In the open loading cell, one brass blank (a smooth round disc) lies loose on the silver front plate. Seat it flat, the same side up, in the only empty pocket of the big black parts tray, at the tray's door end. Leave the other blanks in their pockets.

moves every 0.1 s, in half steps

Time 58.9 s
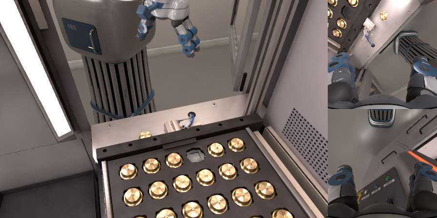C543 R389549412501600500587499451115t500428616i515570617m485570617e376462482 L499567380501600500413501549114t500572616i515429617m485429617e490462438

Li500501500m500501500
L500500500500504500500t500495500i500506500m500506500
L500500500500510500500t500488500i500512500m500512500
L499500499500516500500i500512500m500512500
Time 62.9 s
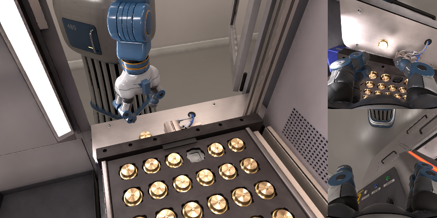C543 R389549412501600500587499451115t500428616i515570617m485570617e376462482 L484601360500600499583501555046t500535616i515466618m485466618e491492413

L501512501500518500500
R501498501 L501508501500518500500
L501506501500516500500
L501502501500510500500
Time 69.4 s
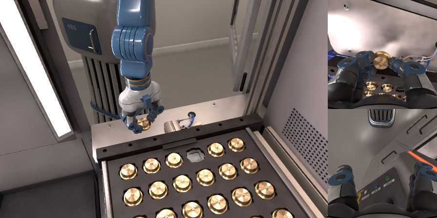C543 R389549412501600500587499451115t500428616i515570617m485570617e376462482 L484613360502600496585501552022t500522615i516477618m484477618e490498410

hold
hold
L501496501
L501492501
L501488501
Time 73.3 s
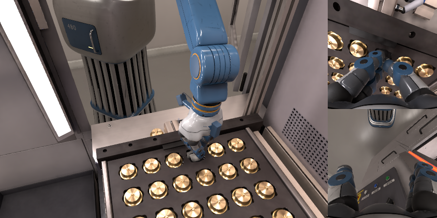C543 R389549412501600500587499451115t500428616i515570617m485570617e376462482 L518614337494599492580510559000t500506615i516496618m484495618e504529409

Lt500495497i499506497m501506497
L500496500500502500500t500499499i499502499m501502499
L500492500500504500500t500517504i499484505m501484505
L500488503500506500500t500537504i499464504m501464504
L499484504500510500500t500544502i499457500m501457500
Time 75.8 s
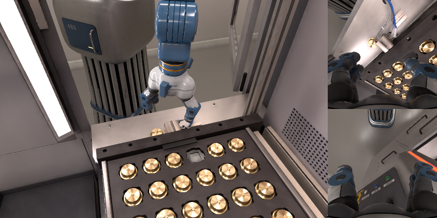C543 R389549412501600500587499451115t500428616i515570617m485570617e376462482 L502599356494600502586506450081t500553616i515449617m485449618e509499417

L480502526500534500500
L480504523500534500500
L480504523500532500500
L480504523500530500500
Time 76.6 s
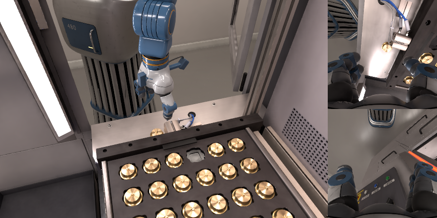C543 R389549412501600500587499451115t500428616i515570617m485570617e376462482 L494602366496600504553505416081t500553616i515449617m485449618e509495419

L487512516500522500500
L489514514500520500500
L493514513500516500500
L494514509500514500500
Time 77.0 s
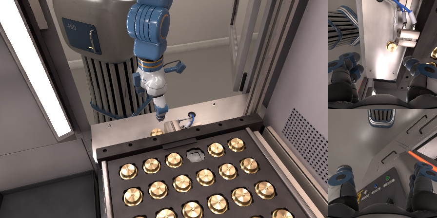C543 R389549412501600500587499451115t500428616i515570617m485570617e376462482 L492605369497600505540505408081t500553616i515449617m485449618e509496419

L497512506500510500500
L497512503500508500500
L499508501
L500504500500502500500
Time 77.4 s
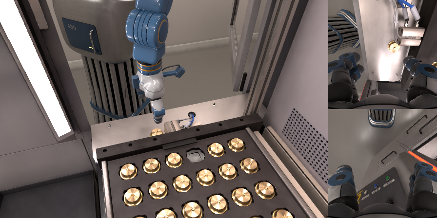C543 R389549412501600500587499451115t500428616i515570617m485570617e376462482 L491608369498600505534505406081t500553616i515449617m485449618e509498418

hold
hold
hold
Lt500506500i500494500m500494500
L500504500t500510500i500490500m500490500
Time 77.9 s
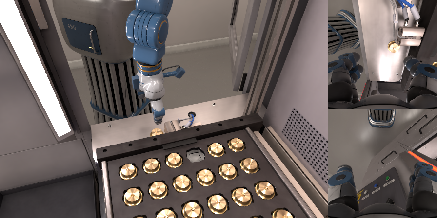C543 R389549412501600500587499451115t500428616i515570617m485570617e376462482 L491608369498600505534505406085t500555616i515447618m485447618e509498418

L501508499t500510500
L501510499
L501514499
L501518499
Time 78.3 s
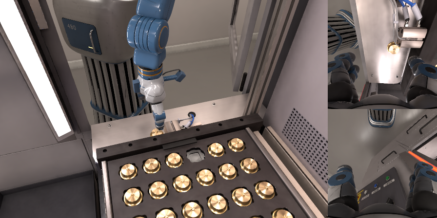C543 R389549412501600500587499451115t500428616i515570617m485570617e376462482 L491611369498600505534505406101t500563616i515439618m485439618e509500417

L501520499
L501522499
L501522499
L501524501
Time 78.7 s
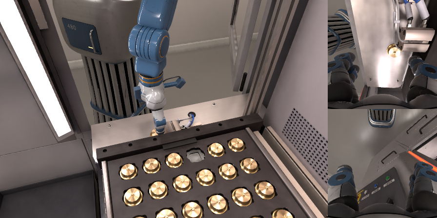C543 R389549412501600500587499451115t500428616i515570617m485570617e376462482 L492616368498600505534505406101t500563616i515439618m485439618e508504415

L501524501
L501524501
L500524500
L499522499
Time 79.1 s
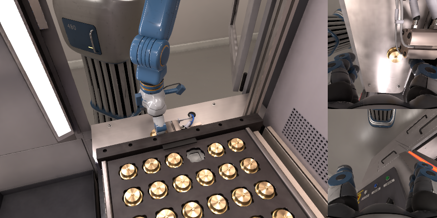C543 R389549412501600500587499451115t500428616i515570617m485570617e376462482 L492621368498600505534505406101t500563616i515439618m485439618e508508414

L499520501
L501518501
L501514501
L501510501
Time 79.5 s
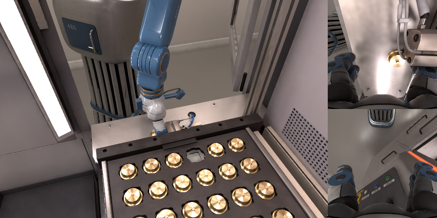C543 R389549412501600500587499451115t500428616i515570617m485570617e376462482 L492626368498600505534505406101t500563616i515439618m485439618e508511413

L499506501
L499504501
hold
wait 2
Lt500495500i500505500m500505500
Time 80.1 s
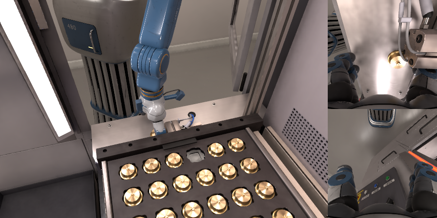C543 R389549412501600500587499451115t500428616i515570617m485570617e376462482 L492627368498600505534505406101t500563616i515439618m485439618e508512413

L500500500t500489500i500511500m500510500
Lt500488500i500512500m500511500
Lt500489500i500512500m500511500
Lt500502500i500512500m500511500
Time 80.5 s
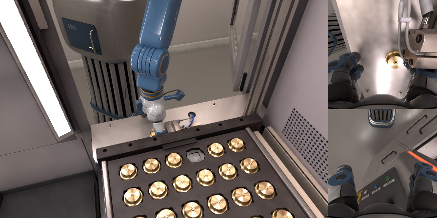C543 R389549412501600500587499451115t500428616i515570617m485570617e376462482 L492627368498600505534505406081t500553616i515449618m485449618e508512412

Li500512500m500511500
Li500512500m500511500
Li500512500m500512500
Li500512500m500512500
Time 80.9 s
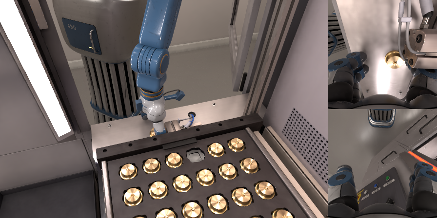C543 R389549412501600500587499451115t500428616i515570617m485570617e376462482 L491627368498600505534505406073t500557616i515462618m485460618e508512412

Li500511500m500513500
Lt500497500i500501499m500501499
Lt500498500i500502500m500502500
Lt500493500i500503500m500504500
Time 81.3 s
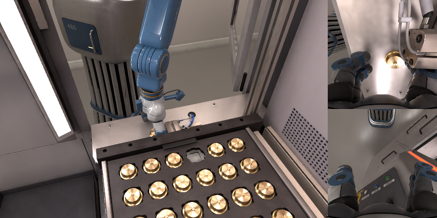C543 R389549412501600500587499451115t500428616i515570617m485570617e376462482 L491627368498600505534505406065t500555616i515469617m485468618e508512412

Lt500489500m500505500
Lt500489500
Lt500489500
Lt500499500i500504499m500504499
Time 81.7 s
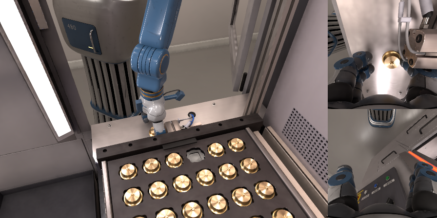C543 R389549412501600500587499451115t500428616i515570617m485570617e376462482 L492627368498600505534505406050t500545616i515472618m485472618e508512412

Lt500498499i500507498m500507498
Lt500497499i500508498m500508498
Lt500495499i500504498m500504498
Lt500495500i500504499m500504499
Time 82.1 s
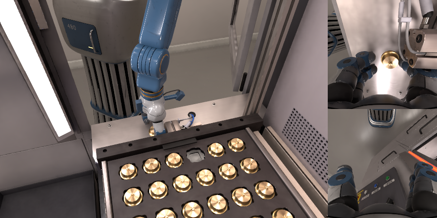C543 R389549412501600500587499451115t500428616i515570617m485570617e376462482 L492627368498600505534505406041t500542615i515479616m485478616e508512412

Lt500494499i500505499m500505499
Li500506499m500506499
Lt500495499i500499500m500499500
hold
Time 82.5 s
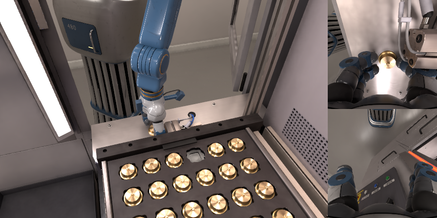C543 R389549412501600500587499451115t500428616i515570617m485570617e376462482 L492627368498600505534505406033t500537615i515482615m485482615e508512412

Lt500496500i500497500m500497500
Li500501500m500501500
Lt500498500i500507499m500508499
hold
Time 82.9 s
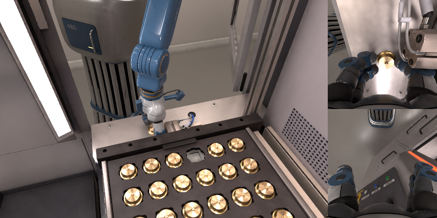C543 R389549412501600500587499451115t500428616i515570617m485570617e376462482 L492627368498600505534505406031t500535615i515481615m485481615e508512412

Lt500499500i500507499m500507499
Lt500498501i500491502m500491502
L501500501t500493501
L501502501t500492501i500490502
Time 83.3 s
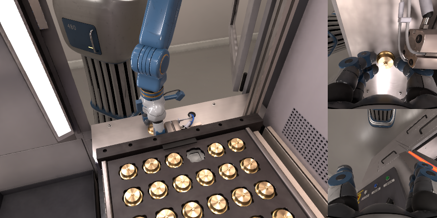C543 R389549412501600500587499451115t500428616i515570617m485570617e376462482 L492627368498600505534505406029t500533615i515481616m485481616e508512413

L500502503t500492501i500492501m500491501
Lt500496501
Lt500498500
L501502501
hold
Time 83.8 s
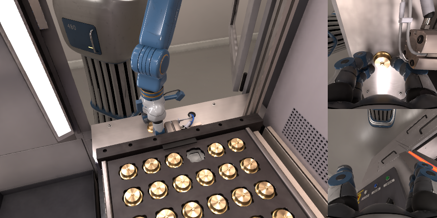C543 R389549412501600500587499451115t500428616i515570617m485570617e376462482 L492627368498600505534505406031t500526616i515473617m485473617e508512412

L501502501t500501499
hold
L501502501t500502500
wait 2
L500504500t500503501
L500506497
hold
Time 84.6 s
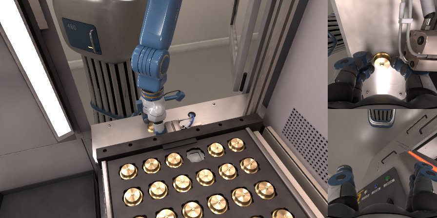C543 R389549413501600500587499451115t500428616i515570617m485570617e376462482 L492628368498600504534505406031t500527615i515473617m485472617e508513412

L499506496t500504501
hold
Lt500506502
hold
R500500500 Lt500507503
Lt500502502i500502500m500502500
Lt500498501i500504500m500504500
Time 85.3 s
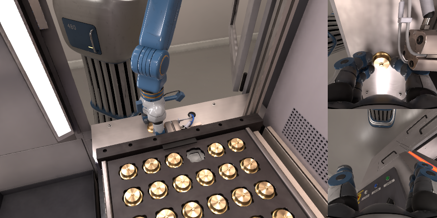C543 R389549413501600499587499451115t500428616i515570617m485570617e376462482 L492628368498600504534505406031t500527615i515473617m485473617e507513412

Lt500497501
Lt500497501i500504500m500504500
Lt500497501i500505500
Lt500496501m500499500
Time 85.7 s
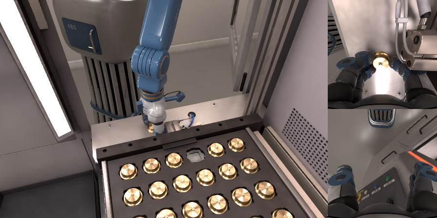C543 R389549413501600500587499451115t500428616i515570617m485570617e376462482 L492627368498600504534504406025t500524616i515476617m485476617e507513412

Lt500499500i500501500m500501500
Lt500498498i500502498m500503498
Lt500498498i499503498m500503499
Lt500496498i499505498m500505499
Lt500496499
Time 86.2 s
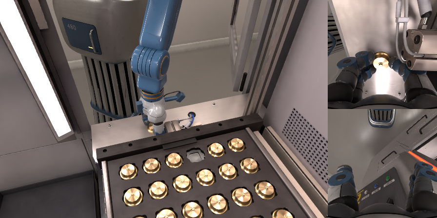C543 R389549413501600500587499451115t500428616i515570617m485570617e376462482 L492628368498600504534505406023t500523615i516477617m484477617e507513412

Lm501504499
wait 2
L497504503
L497502503
L499498501
L499494501
L500490500
L500488500
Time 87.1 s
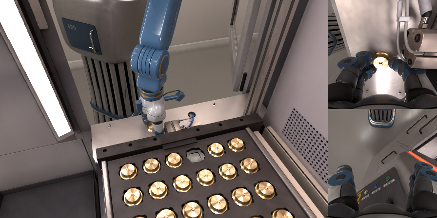C543 R389549412501600500587499451115t500428616i515570617m485570617e376462482 L492627368498600505534505406023t500523615i516477618m484477618e507512412

L500490500
L500492500
L501494501
L501496501
